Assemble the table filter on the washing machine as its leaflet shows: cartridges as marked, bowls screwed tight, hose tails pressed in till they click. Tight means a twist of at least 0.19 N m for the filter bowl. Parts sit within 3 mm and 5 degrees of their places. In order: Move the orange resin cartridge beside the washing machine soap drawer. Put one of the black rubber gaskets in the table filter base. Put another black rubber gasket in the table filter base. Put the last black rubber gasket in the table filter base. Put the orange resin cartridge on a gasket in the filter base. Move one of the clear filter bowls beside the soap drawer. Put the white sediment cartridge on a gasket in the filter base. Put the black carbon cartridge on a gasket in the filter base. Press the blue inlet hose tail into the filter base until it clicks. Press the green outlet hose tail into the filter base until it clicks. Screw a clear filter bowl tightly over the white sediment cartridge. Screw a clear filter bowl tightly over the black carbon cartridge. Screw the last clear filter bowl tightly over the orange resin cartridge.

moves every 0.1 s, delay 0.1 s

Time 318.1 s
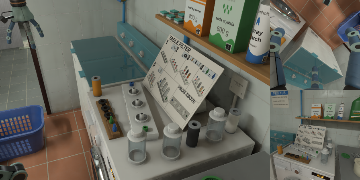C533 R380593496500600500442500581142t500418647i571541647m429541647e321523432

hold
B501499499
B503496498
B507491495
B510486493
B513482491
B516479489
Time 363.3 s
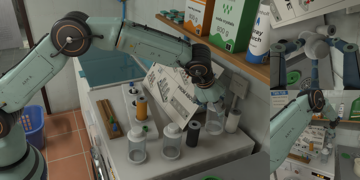C533 R569623417545585529587467462053t500466646i530517646m469517646e459552399

R465457496496490486500
R463461500496490486500
R460465506496491487500
R458475515496494490500
R457484525496496492500
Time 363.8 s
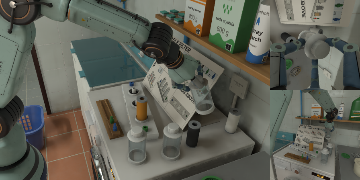C533 R549601418560573532580443480053t500466646i530517646m469517646e431531399

R459493532497498494500
R460500536498499497500
R463508538498501499500
R465512539499502500500
R467513539500502501500i482490494m520490493
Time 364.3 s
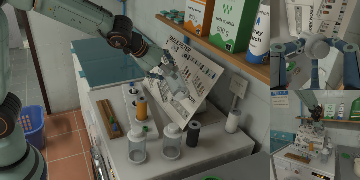C533 R527601436566569529575435484053t500466646i530517646m469517646e409524401

R468512537500502502500
R467510538501503504500
R466509538501503504500
R464509538501504505500
R464508537502504506500
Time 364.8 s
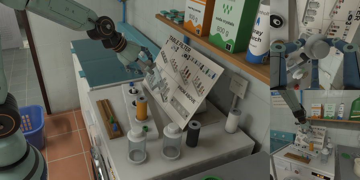C533 R509607457564572526577439480053t500466646i530517646m470518646e403523399

R463508537503504507500
R462508536503505509500
R461506536503506511500
R460505536503506512500
R459507535503506512500
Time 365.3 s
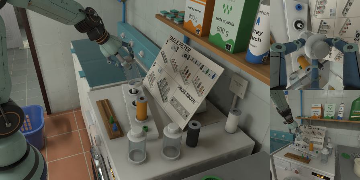C533 R485611480553581523583455468053t500466646i530518646m470518646e406524400

R461511533503506511500
R467515528503505510500
R477516521502504508500
R483517515501503506500
R488517511501502504500
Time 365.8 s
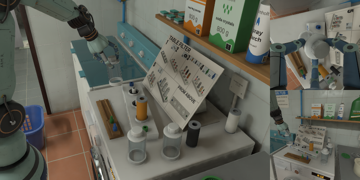C533 R470618493543588522586468459053t500467646i530518646m470518646e409525407

R491518508501502503500
R493520506501501503500
R495520504
R497521502500500501500
R498521501
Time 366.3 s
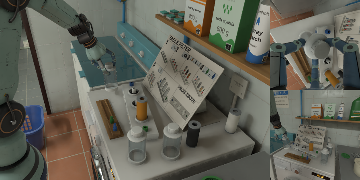C533 R466630497539589522586473457053t500467646i530518646m470518646e413527415

R499522500
R500515500
R500506500
hold
Rt500514496i481491494
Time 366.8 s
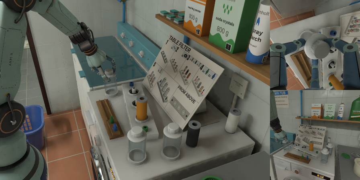C533 R465637497539589522586473457053t500467646i530518646m470518646e415529418

hold
R502500500499501501500
R505500502498501504500
R505500503498500504500
hold
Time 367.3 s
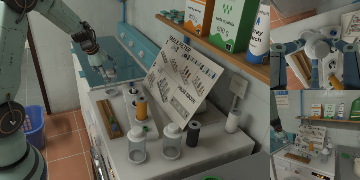C533 R467637497536591520587475457053t500467646i530518646m469518646e415529419

hold
Ri483490494m519489493
R500501501t500507498i491495497m509495497
Rt500499500i500500501m500500501
R500501500t500498500i502501500m498501500
Rt500496500i504502500m497502500
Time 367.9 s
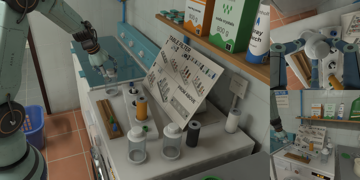C533 R467637497535591520587476457056t500466646i531519647m468519647e416529420

Rt500487500i510505499m490505499
Rt500481500i515508500m483510499
Rt500486500i512506500
Rm494504500
hold
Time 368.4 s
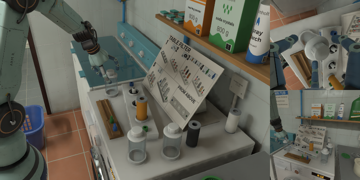C533 R467637497535591520587476457091t500447646i545526646m452528646e416529420

hold
R497490498m501499500
R492474495501499500500
R499466485503498499500
R515469473504497497500
R529478466505496496500
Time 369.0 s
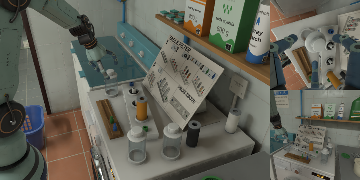C533 R466626493536590523588476458091t500447646i546527646m453527646e410525408

R537488464506496496500
R541495464507496496500
R542499465506496496500t500501500i499499500m502499500
R541500467505496495500t500503500i496498500m504498500
R539501469505496495500t500508500i490494500m510494500
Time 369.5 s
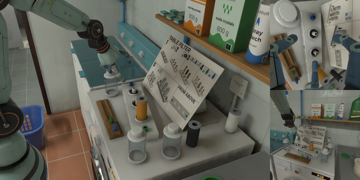C533 R485621475540585536589474462091t500447646i546527646m453527646e407524401

R538503470505497496500t500504500i495497500m505497500
R539504469505497496500t500499500i502501500m499501500
R539504469505496495500
R542504468505496494500
R544504467506497494500
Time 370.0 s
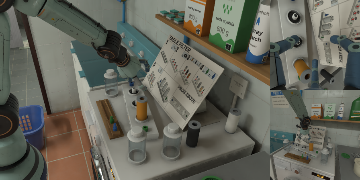C533 R506622458543577547589472465083t500450646i542524646m458525646e413525403

R543504467506497494500
R544504466506497494500t500505500i495497500m504497500
R543504467506497494500i494497500m506496500
R543504468505497494500i496498500m504497500
R544505468505497494500t500506500i493496500m507496500
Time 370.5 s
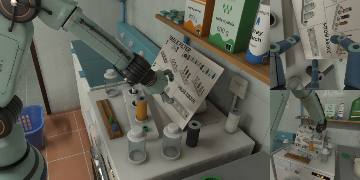C533 R531624440547567558588466467078t500453646i541523646m459524646e431532401

R545506469506497494500t500511499i487492498m513492498
R547506469506497494500t500499500i501500500m499501500
R547507470506497494500m495503501
R547508473506498494500t500494501
R548509478506498494500
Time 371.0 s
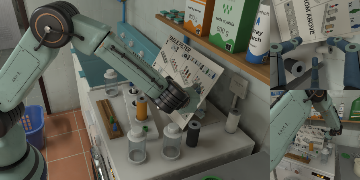C533 R556627423549555568587461470068t500457646i536520646m464521646e453546393

R550511485505498494500
R550514493505499495500
R546517506504500496500
R541519515503500497500
R532517517
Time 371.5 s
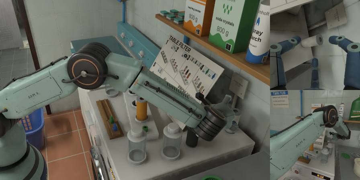C533 R582633416550545574584456469074t500455647i539522646m461522647e472571385

R521513514
R510507508501501499500
hold
hold
hold
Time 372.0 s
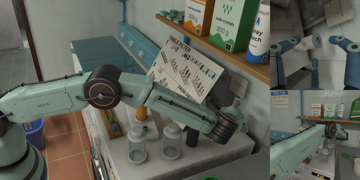C533 R592639422551542575584455469074t500455647i539522646m461522647e479585386

hold
R501501502
R505506507
R509512513
R510515515
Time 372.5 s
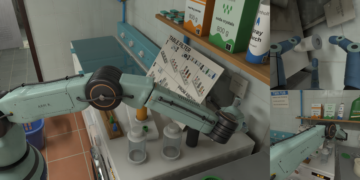C533 R594641424551542575584455468074t500455647i539522646m461522647e479587387

R509513513
R505507507
R501503503
hold
R500500500t500505500i496498500m504497500
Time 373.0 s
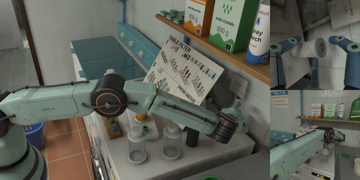C533 R597646428551542575584455468074t500455647i539522646m461522647e482595389

hold
Rt500506500i496498500m505497500
Rt500506500i496498500m505498500
Rt500506500i496498500m505498500
Rt500506500i496498500m505497500
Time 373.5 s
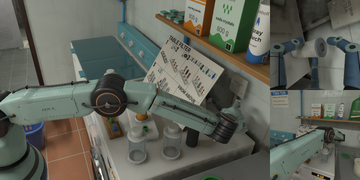C533 R597645428551542575584455468061t500463647i534520646m467519647e482595389

Rt500506500i496498500m505497500
Rt500506500i496498500m505497500
Rt500506500i496498500m505497500
Rt500501499i496498500m501499499
Rt500500499i496498500m500499499
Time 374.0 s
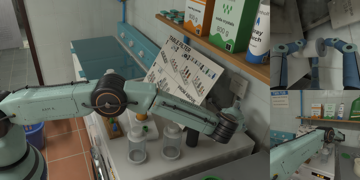C533 R597646428551542575584455468048t500470647i528517646m472517647e482595389

Ri496497500
Rt500505499i497498499m505497499
Rt500511497i491494496m513492496
Rt500516495i484491493m520488492
R500498500t500516494i482490492m520487491
R496485498
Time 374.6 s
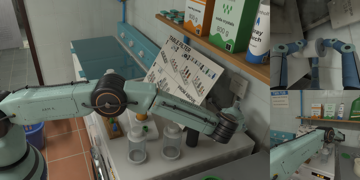C533 R597645428551542575584455468044t500471646i526515646m474516647e482595389

R491470496m516487492
R480463493t500514495i498499500m514483492
R469463489t500514494i504503503m513480491
R463465486t500517494i503502503m513479491
R460467485t500516494i494496497m512479492
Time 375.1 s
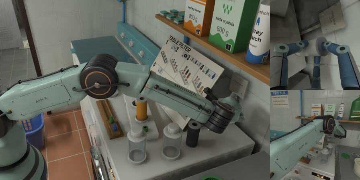C533 R588631425552542575583455468030t500474645i513508642m480518645e475575389

R458470486
R456472488
R454477495t500515494i499499499m513479491
R452483504500499500500
R451488515i500501500m512478491
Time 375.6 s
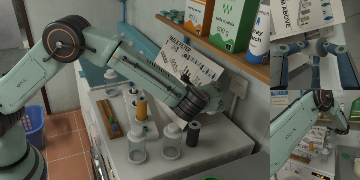C533 R565615419552542574583455468027t500474646i510506640m478517646e456549389

R453493523
R457498529
R459502532
R460505536
R462507538
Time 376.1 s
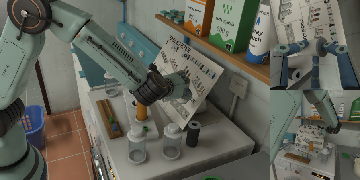C533 R540612432552541575583454468028t500474646i510507641m477515646e437535396

R464509540t500511497i506502503m508484495
R466510541
R467511540t500513495i504501502m510484494
R468511540t500516493i495497497m514485492
R468512542t500517493i493496496m515484491
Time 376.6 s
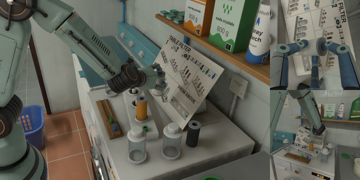C533 R520617454552542575583454468032t500473647i515509643m476514646e426530402

R469513542m516483491
R468513542501499500500t500514494i501499500m513483492
R470511539t500512495i505502502m511484493
R472509535i506502503m510485494
R477507528500500500500i504501502
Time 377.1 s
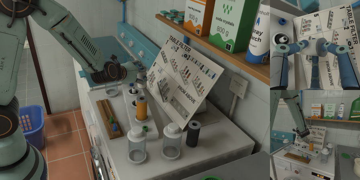C533 R503624477552541575583454468030t500474646i512508642m476515646e423529408

R486505516t500510496i503501501m508489495
Rt500508497i504502501m507491497
Rt500510497i501500500m508490496
Rt500511496i498498499m510488495
R500501500t500512496i496497498m511488495
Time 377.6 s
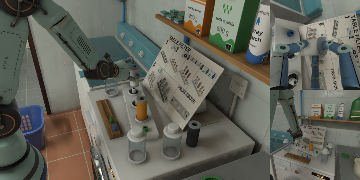C533 R496626485552541575583454468034t500474646i517510644m476515646e422529410

R498505499497500500500t500509497i499499500m508489496
R497509498495500500500t500508497i503502501m506490497
R498513499496500500500
R499516500
R500516500i501500500
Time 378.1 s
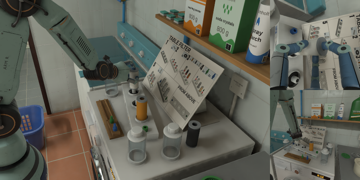C533 R496630484552545573583453470033t500474646i516510644m476515647e423530411

R500514500
R500508500
hold
hold
hold
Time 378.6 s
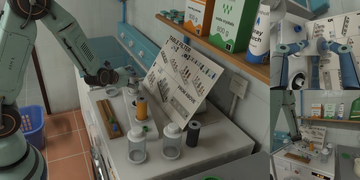C533 R496635485552545573583453470034t500474646i517511644m476515647e427532414

R500500500t500506498m505493498
Rt500502499m502497499
Rt500499500i501501500m499500500
Rt500497500i503502500m497501500
Rt500495500i505503500m495502500
Rt500483499i517509502m485508499
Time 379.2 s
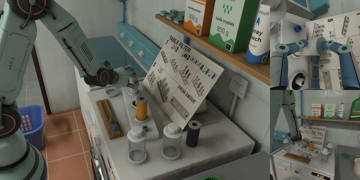C533 R495635484552545573583453470037t500472647i518511643m475516647e427532414

Rt500484500i518510503m487507500
Rt500489500i515508502m491504500
Ri508504501
hold
R499498498
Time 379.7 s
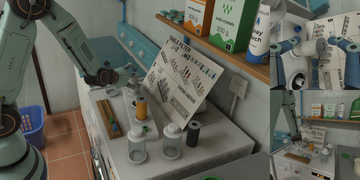C533 R496635485552545573583453470073t500455647i537522646m461522647e427532414

R493490490i501501500
R488481479499500500500
R496477468498501503500
R508477461497503506500
R519481459495504507500
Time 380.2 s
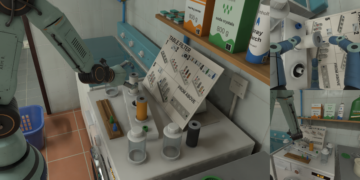C533 R493628476551547572584454470074t500455647i538522646m461522647e418527407

R525483460494504508500
R529485459494505509500
R529487459494505509500
R530487458494505508500
R531486459493506508500
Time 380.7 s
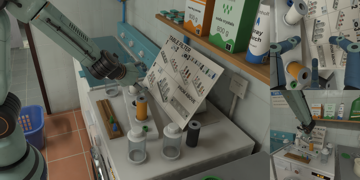C533 R505620453548561563588464468074t500455647i539523646m461522647e410525401

R531487458493507508500
R531488459493507508500
R531490460493507508500
R532494461493507508500m501500500
R534499463492508509500t500505499i494496499m506497499
